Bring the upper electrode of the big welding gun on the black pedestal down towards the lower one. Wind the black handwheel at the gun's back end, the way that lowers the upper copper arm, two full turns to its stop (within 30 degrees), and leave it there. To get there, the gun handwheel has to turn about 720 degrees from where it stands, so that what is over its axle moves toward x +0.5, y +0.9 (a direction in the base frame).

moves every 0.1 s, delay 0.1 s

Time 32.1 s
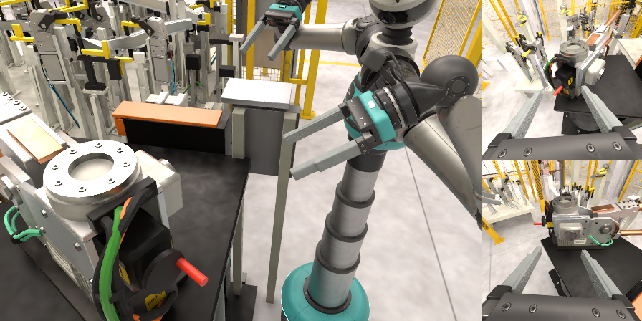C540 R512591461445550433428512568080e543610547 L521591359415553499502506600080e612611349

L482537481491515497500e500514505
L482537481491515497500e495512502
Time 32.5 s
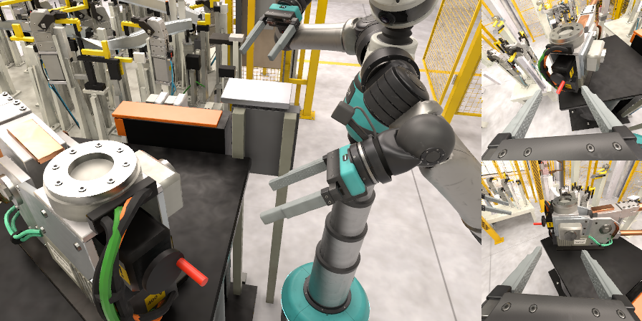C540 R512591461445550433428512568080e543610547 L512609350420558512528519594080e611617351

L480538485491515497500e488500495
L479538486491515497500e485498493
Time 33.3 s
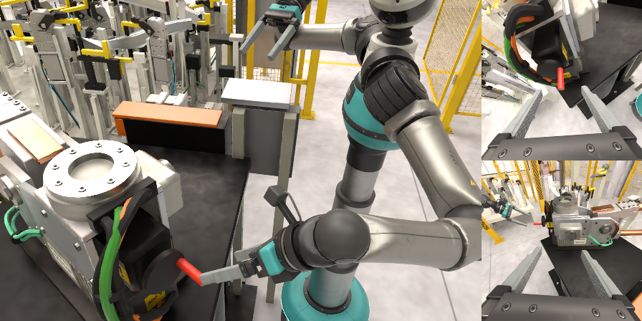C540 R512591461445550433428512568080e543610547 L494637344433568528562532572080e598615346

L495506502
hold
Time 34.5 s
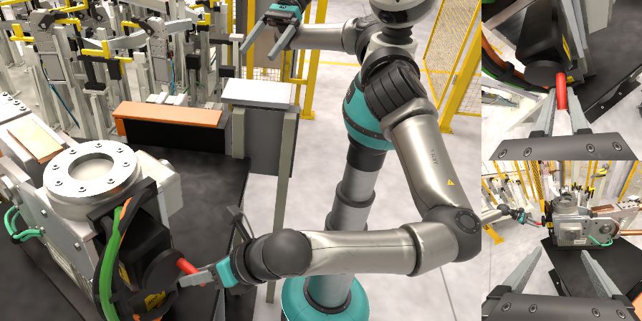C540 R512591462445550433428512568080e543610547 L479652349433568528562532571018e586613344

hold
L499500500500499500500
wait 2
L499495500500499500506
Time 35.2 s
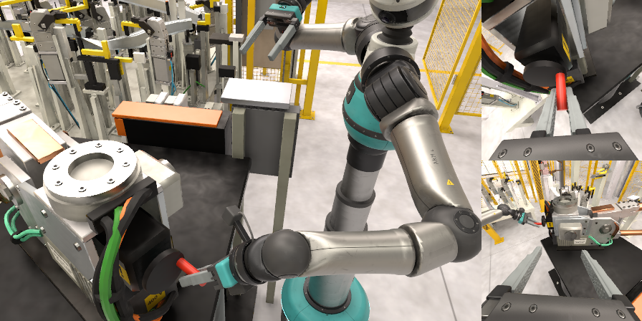C540 R512591461445550433428512568080e543610547 L479652349433569528563532571018e586613343

L496475498
L494473495
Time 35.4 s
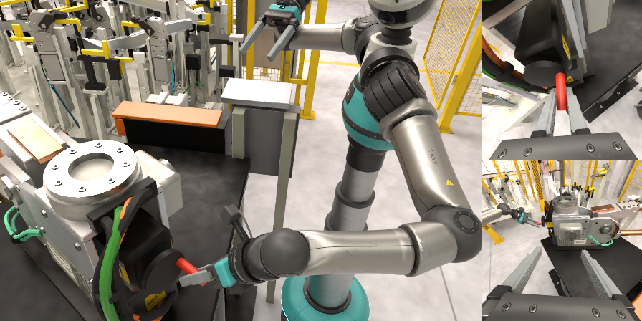C540 R512591461445551434428512568080e543610547 L479652349434570528563531571018e586612343

L492476492
L490478490
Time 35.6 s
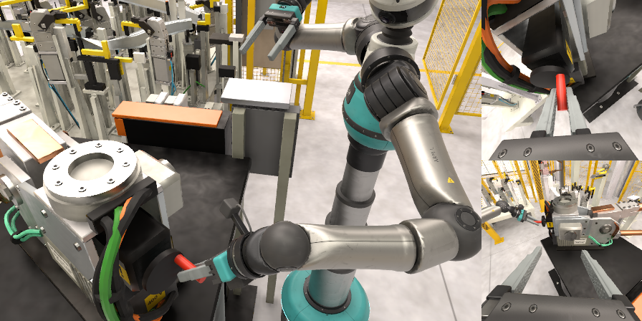C540 R512590461445550433428512568080e543610547 L479647349434570528563531571018e585611343

L487480487
L485485485
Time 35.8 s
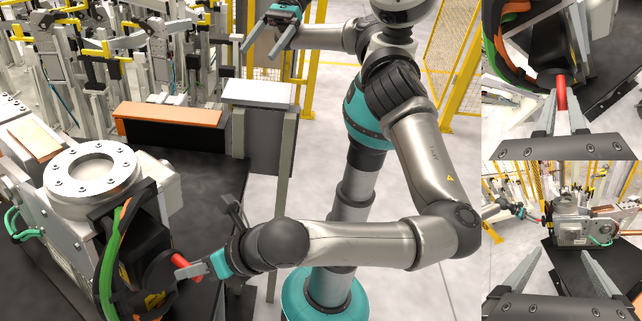C540 R513590462445550433428512568080e543610547 L477644347434570529563530571018e582608342

L483490482
L484498483e486495499
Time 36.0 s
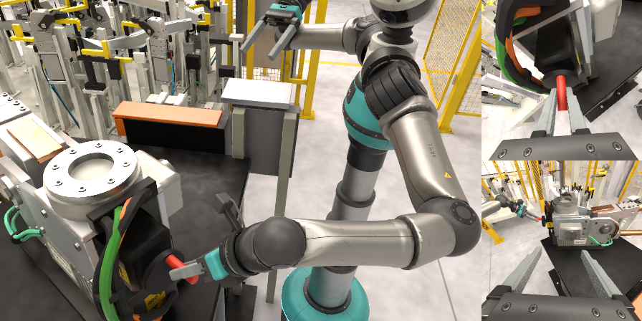C540 R513590462445550433428512568080e543610547 L476642345434570528563531571018e581607342

L483504482
L484511483
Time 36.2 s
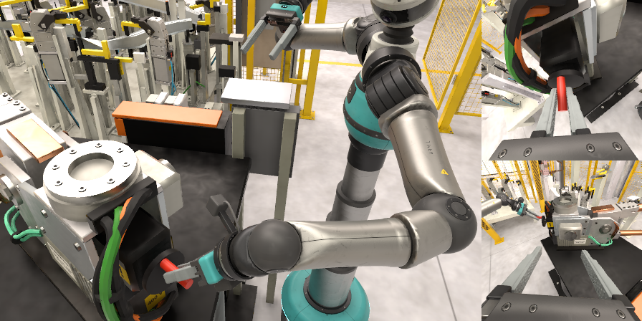C540 R513590462445550433428512568080e543610547 L473641343434569530564530571018e577606342

L484517482e489489499
L487520485e491488499
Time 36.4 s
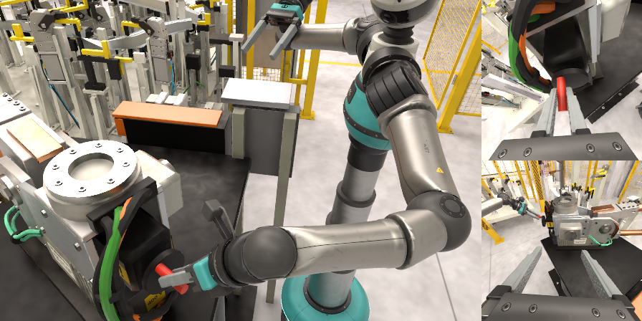C540 R513590462445550433428512568080e543610547 L471642340433568530563531571018e575603342

L489522487e490489499
L491525488e492492500
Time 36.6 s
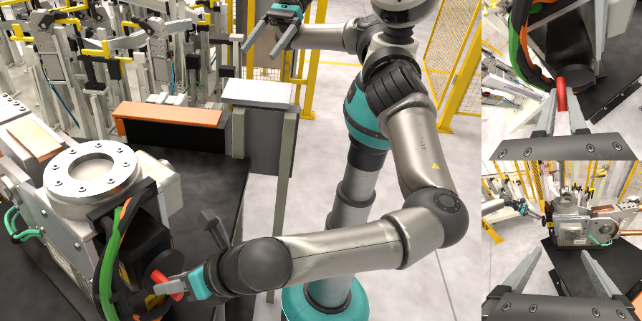C540 R513590462445550433428512568080e543610547 L470644339433568530563531571018e574602341

L492526490e491491500
L494528492e490491500
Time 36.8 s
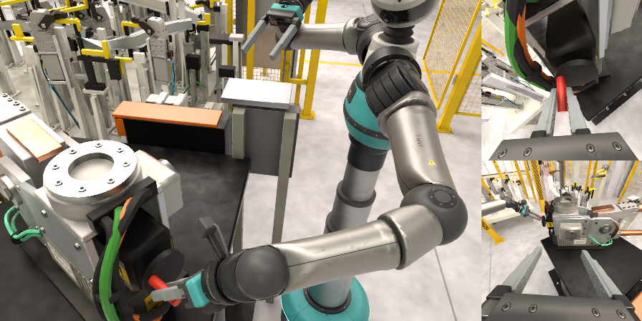C540 R513590462445550433428512568080e543610547 L469647338432567529563533571018e573601341

L496529493e492493500
L498529495
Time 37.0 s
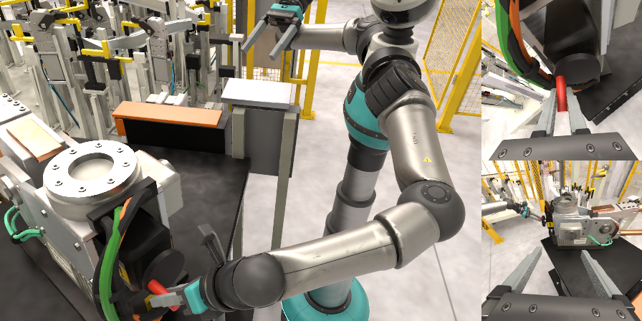C540 R513590462445550433428512568080e543610547 L468650337432567529562533571018e571599341

L499531497
L502529499
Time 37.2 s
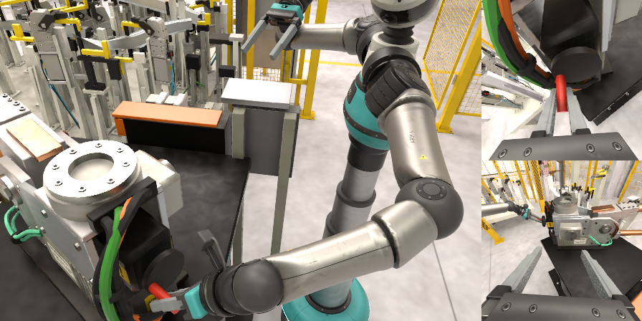C540 R513590462445550433428512568080e543610547 L468654337431567529562533571018e570598341

L504529501e496495499
L507528505
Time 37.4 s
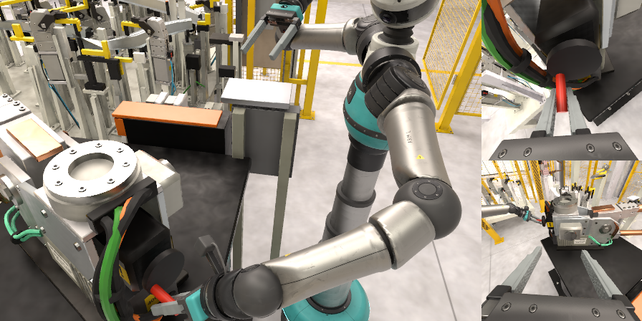C540 R513590462445550433428511568080e543610547 L468657337431567528562534571018e569598342

L510527508
L512522510
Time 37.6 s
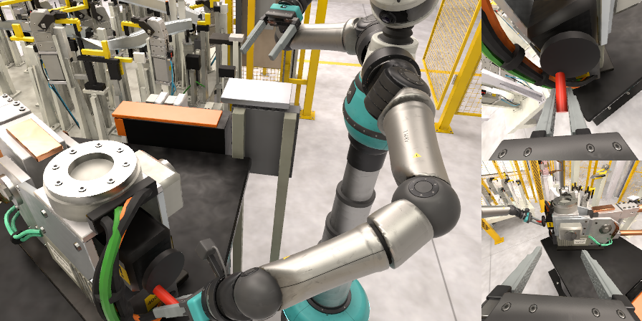C540 R513591462445550433428512568080e543610547 L469661339431567527562534571018e570597341

L515520514e511499498
L516513515
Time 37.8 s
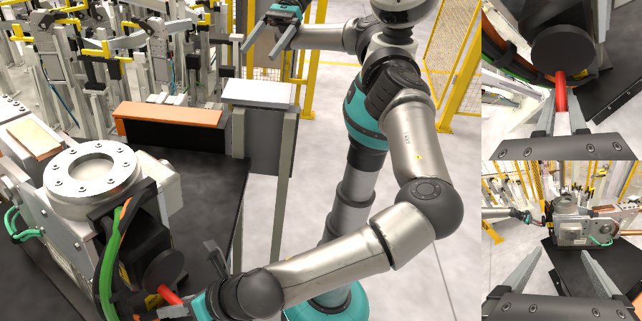C540 R513591461445550433428512568080e543610547 L470663340432567528562534571018e571597341

L518507517
L517499517
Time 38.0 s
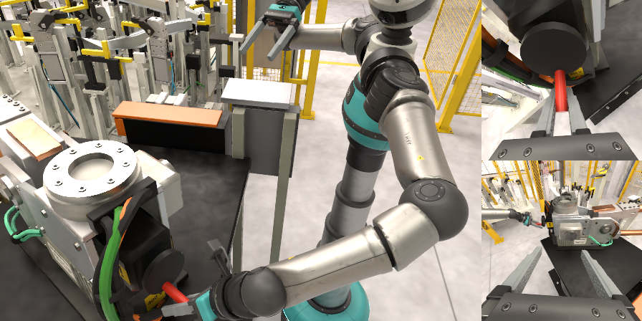C540 R512591461445551434428512568080e543610547 L472665342432568528562533571018e574597341

L517492517
L516486515
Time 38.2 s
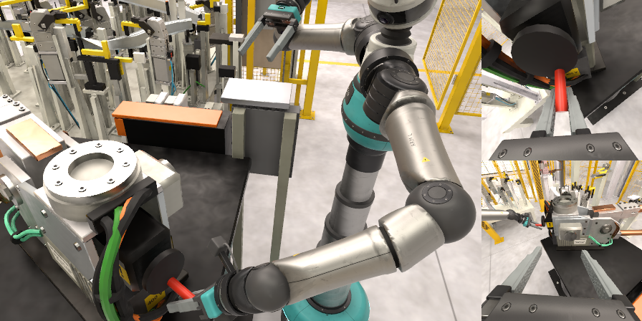C540 R512591461445551434428512568080e543610547 L474664345432568528562532572018e577597341

L514483512
L511481509
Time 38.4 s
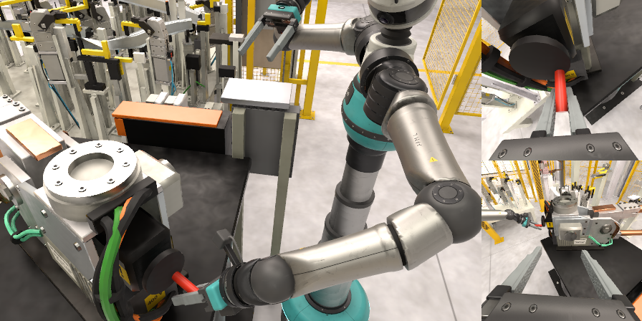C540 R512591461445551434428512568080e543610547 L476662347433568528562532571018e580596340

L509479507
L507478505
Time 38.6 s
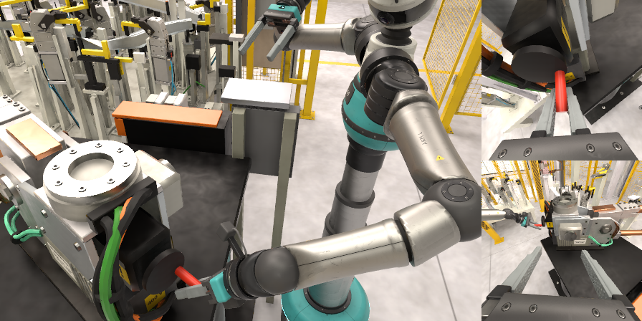C540 R512591461445551434428512568080e543610547 L477659348433569528563532571018e582595340

L506476503
L504475501
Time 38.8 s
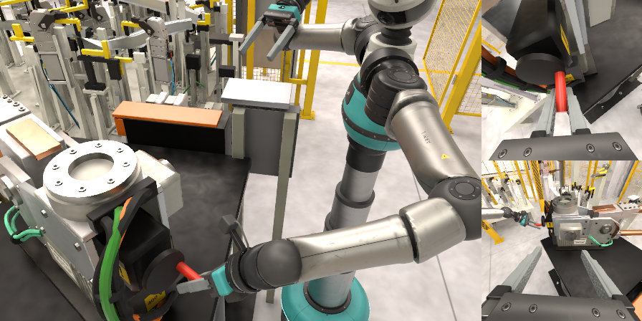C540 R512591461445551434428512568080e543610547 L478657349433569528563532571018e583595340

L502477500
L502481499
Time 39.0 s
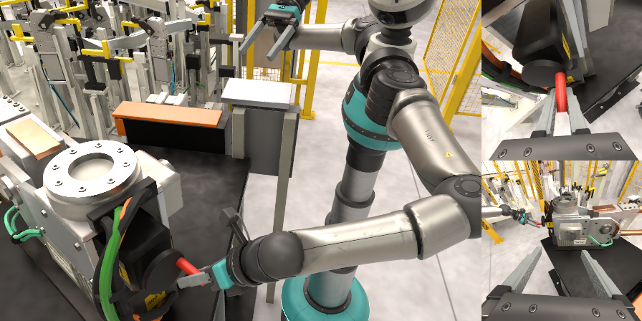C540 R512591461445551434428512568080e543610547 L478653349434569528563531571018e584594340

hold
hold
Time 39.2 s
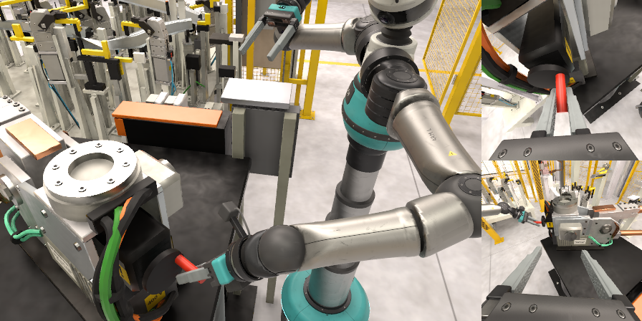C540 R512591461445551434428512568080e543610547 L478650349433569528563532571018e584594340

hold
L501486498
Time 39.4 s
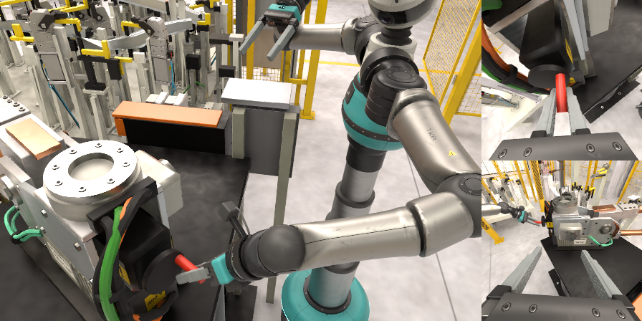C540 R512591461445551434428512568080e543610547 L478650349433569528563532571018e584594340

L499480496
L497475493
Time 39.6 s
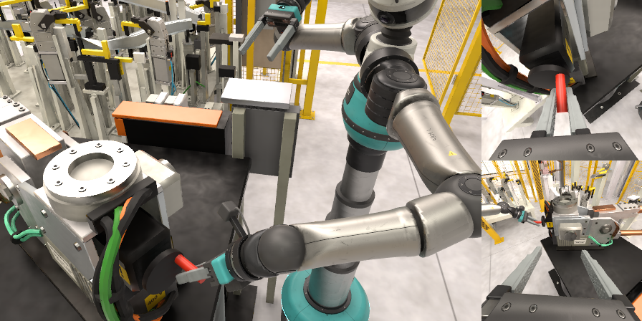C540 R512591461445551434428512568080e543610547 L478650349434569528563531571018e584594340

L495476491
L493480489
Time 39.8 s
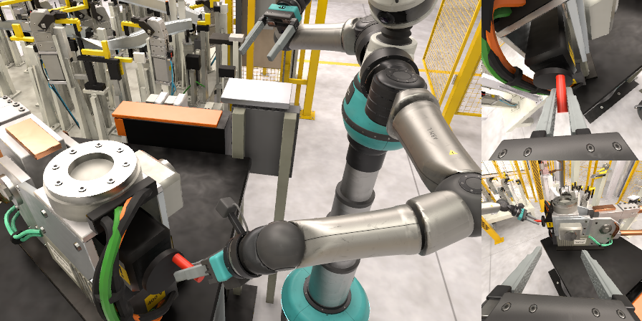C540 R512591461445551434428512568080e543610547 L477646348434569528563531571018e584593340

L490482486
L488487484
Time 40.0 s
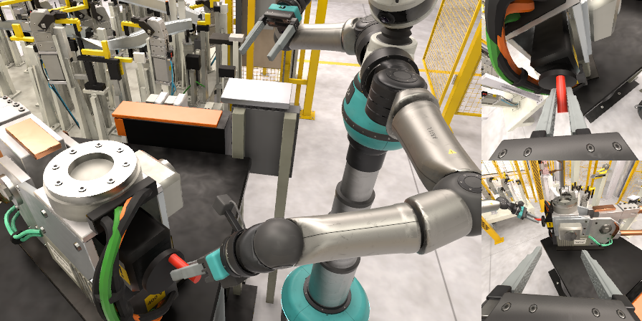C540 R512591461445550433428512568080e543610547 L476644347434570528563531571018e582593340

L487492482
L486498481
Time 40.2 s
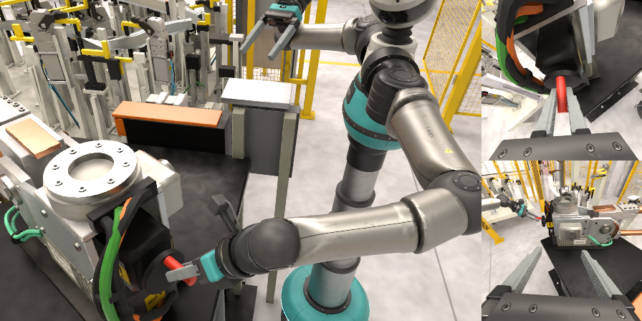C540 R513590462445550433428512568080e543610547 L474642345434570529563531571018e580593340

L486505480
L487512482
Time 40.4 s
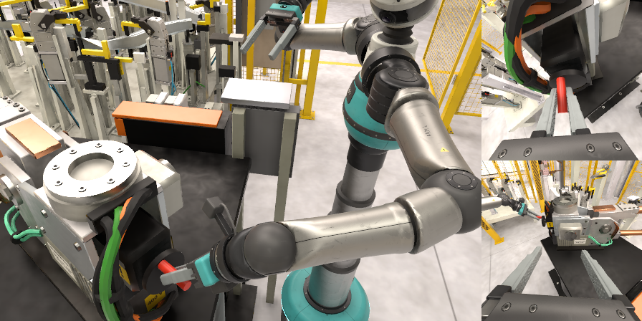C540 R513590462445550433428512568080e543610547 L473642343434569529563531571018e577593340

L487517482
L490521484
